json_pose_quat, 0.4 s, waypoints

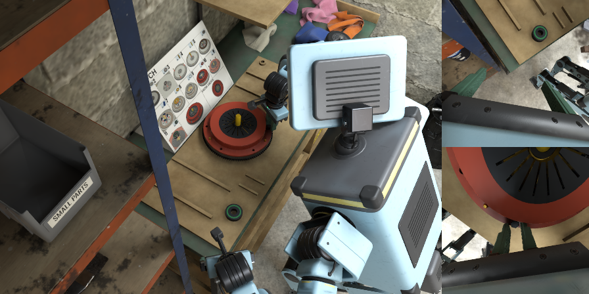R 432 -141 71, 0 0 -100, 87 -49 0, 21. L 289 398 154, 33 -35 -88, -72 -70 0, 110. Base. Camera 89 724 1237, 31 -48 -82, -84 -55 0
{"right": {"position": [0.432, -0.141, 0.071], "rotation": [0.002, -0.863, -0.506, 0.000], "gripper": 0.021}, "left": {"position": [0.289, 0.398, 0.154], "rotation": [0.098, 0.892, -0.378, 0.227], "gripper": 0.110}, "base": [0.000, 0.000, 0.000]}

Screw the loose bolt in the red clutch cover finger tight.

{"right": {"position": [0.432, -0.142, 0.070], "rotation": [0.001, -0.871, -0.491, 0.000], "gripper": 0.000}, "base": [0.000, -0.001, -0.001]}
